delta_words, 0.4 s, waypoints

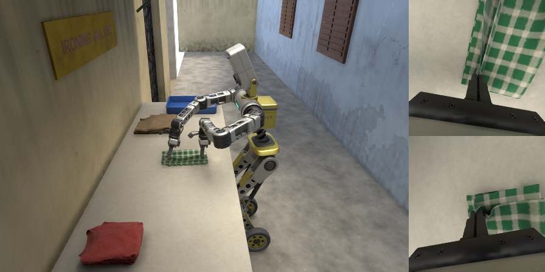R -222 880 1460, -26 91 -33, -17 29 94, 2. L -20 878 1474, -10 99 -12, -10 11 99, 2. Base. Camera 923, 0 45 89, 100 1 0

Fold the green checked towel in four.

R right 1 down 4 near 5 tipnear 1 close 2 L down 3 near 5 tipaway 0 close 2 B500500500
